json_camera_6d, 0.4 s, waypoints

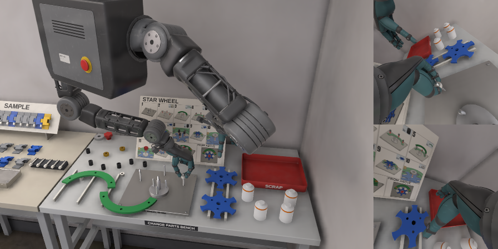R 167 99 1316, 2 88 48, 60 -39 70, 96, tips 15 -12 123, 21 106 124, 4 106 125, -13 107 122. L -13 204 1314, 3 90 44, -100 4 -2, 11, tips 14 -32 124, 24 -58 126, 6 -56 126, -10 -43 56. Base. Camera 860, 0 -88 -48
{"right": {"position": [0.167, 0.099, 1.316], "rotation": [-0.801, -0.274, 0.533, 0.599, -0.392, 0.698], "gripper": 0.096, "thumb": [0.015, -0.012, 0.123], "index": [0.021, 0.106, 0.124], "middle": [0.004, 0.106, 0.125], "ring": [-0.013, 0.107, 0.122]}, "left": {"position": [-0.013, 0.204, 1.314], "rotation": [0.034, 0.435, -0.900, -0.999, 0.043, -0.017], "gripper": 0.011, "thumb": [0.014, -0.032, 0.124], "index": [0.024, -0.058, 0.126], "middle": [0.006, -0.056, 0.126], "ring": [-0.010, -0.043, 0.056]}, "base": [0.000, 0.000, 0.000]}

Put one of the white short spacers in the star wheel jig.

{"right": {"position": [0.167, 0.099, 1.316], "rotation": [-0.801, -0.274, 0.533, 0.599, -0.392, 0.698], "gripper": 0.096, "thumb": [0.015, -0.012, 0.123], "index": [0.021, 0.106, 0.124], "middle": [0.004, 0.106, 0.125], "ring": [-0.013, 0.107, 0.122]}, "left": {"position": [-0.013, 0.238, 1.332], "rotation": [0.034, 0.434, -0.900, -0.999, 0.043, -0.017], "gripper": 0.011, "thumb": [0.014, -0.031, 0.124], "index": [0.024, -0.059, 0.126], "middle": [0.006, -0.057, 0.126], "ring": [-0.010, -0.042, 0.056]}, "base": [0.000, 0.000, 0.000]}
